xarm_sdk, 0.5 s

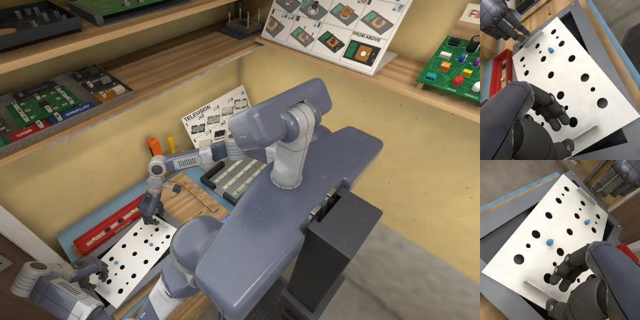R 483 161 907, 3 -12 -99, -21 97 -12, 16, tips 15 31 124, 24 63 126, 6 62 125, -10 40 66, -22 39 60. L 418 445 910, -3 12 -99, -21 97 12, 17, tips 15 -31 124, 23 -63 125, 6 -63 125, -10 -40 66, -21 -39 59. Base. Camera -152 334 1828, 49 -50 -72, -72 -70 -1
right.set_servo_cartesian([482.8, 160.9, 907.2, -172.9, 0.0, -167.8])
right.set_gripper_position(145)
right.move_thumb(15.1, 31.2, 124.4)
right.move_index(23.7, 62.9, 125.7)
right.move_middle(5.8, 62.2, 125.3)
right.move_ring(-10.0, 40.2, 66.1)
right.move_little(-21.5, 39.0, 60.0)
left.set_servo_cartesian([417.9, 445.0, 909.6, 173.2, -0.1, -167.6])
left.set_gripper_position(150)
left.move_thumb(15.0, -30.9, 124.5)
left.move_index(23.3, -62.8, 124.9)
left.move_middle(6.2, -63.0, 125.2)
left.move_ring(-9.9, -40.1, 66.4)
left.move_little(-21.5, -39.1, 59.4)
base.move(0.0, 0.0, 0.0)

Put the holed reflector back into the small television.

right.set_servo_cartesian([479.8, 160.8, 871.3, -172.9, -0.1, -167.9])
right.set_gripper_position(84)
right.move_thumb(15.1, 36.2, 124.4)
right.move_index(23.7, 56.9, 125.8)
right.move_middle(5.8, 57.2, 125.3)
right.move_ring(-10.0, 40.5, 66.3)
right.move_little(-21.3, 39.4, 59.8)
left.set_servo_cartesian([414.7, 446.8, 874.1, 173.2, -0.1, -167.5])
left.set_gripper_position(97)
left.move_thumb(15.0, -36.9, 124.5)
left.move_index(23.3, -59.8, 124.9)
left.move_middle(6.2, -58.0, 125.2)
left.move_ring(-9.9, -40.2, 65.7)
left.move_little(-21.0, -39.4, 58.8)
